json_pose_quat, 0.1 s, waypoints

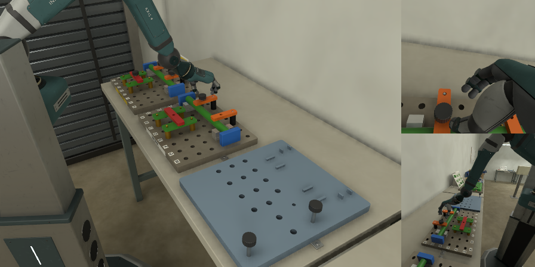R 411 -494 986, 44 2 -90, 4 -100 0, 46, tips 15 17 124, 24 77 125, 6 77 125. Base. Camera -732 -509 1529, 84 3 -54, 0 -100 -6
{"arm": {"position": [0.411, -0.494, 0.986], "rotation": [0.004, -0.974, -0.018, -0.225], "gripper": 0.046, "thumb": [0.015, 0.017, 0.124], "index": [0.024, 0.077, 0.125], "middle": [0.006, 0.077, 0.125]}, "base": [0.000, 0.000, 0.000]}

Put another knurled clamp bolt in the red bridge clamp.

{"arm": {"position": [0.400, -0.500, 0.985], "rotation": [0.000, -0.974, -0.010, -0.225], "thumb": [0.015, 0.016, 0.124], "index": [0.025, 0.078, 0.126], "middle": [0.006, 0.079, 0.126]}, "base": [0.000, 0.000, 0.001]}
